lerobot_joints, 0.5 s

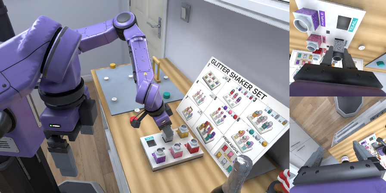R joints 169 65 48 124 -3 -128 98, 334 -261 323, 0 0 -100, 0 100 0, 94. L joints 109 19 63 101 -74 -86 132, 527 55 75, 36 15 -92, -40 92 -1, 31. Torso joints 730. Base. Camera 490 -527 654, -7 81 -59, 100 9 1
{"right_j1.pos": 168.8, "right_j2.pos": 65.2, "right_j3.pos": 48.3, "right_j4.pos": 123.9, "right_j5.pos": -3.0, "right_j6.pos": -128.4, "right_j7.pos": 97.6, "right_grip.pos": 100, "left_j1.pos": 109.2, "left_j2.pos": 19.2, "left_j3.pos": 63.5, "left_j4.pos": 100.9, "left_j5.pos": -73.8, "left_j6.pos": -86.2, "left_j7.pos": 131.7, "left_grip.pos": 33, "t1.pos": 729.7, "forward.pos": 0.0, "left.pos": 0.0, "turn_left.pos": 0.0}

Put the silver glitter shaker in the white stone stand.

{"right_j1.pos": 168.7, "right_j2.pos": 65.1, "right_j3.pos": 48.4, "right_j4.pos": 123.7, "right_j5.pos": -3.1, "right_j6.pos": -128.3, "right_j7.pos": 97.5, "right_grip.pos": 100, "left_j1.pos": 108.1, "left_j2.pos": 18.8, "left_j3.pos": 62.3, "left_j4.pos": 100.9, "left_j5.pos": -76.2, "left_j6.pos": -84.6, "left_j7.pos": 132.4, "left_grip.pos": 0, "t1.pos": 729.7, "forward.pos": 0.0, "left.pos": 0.0, "turn_left.pos": 0.0}
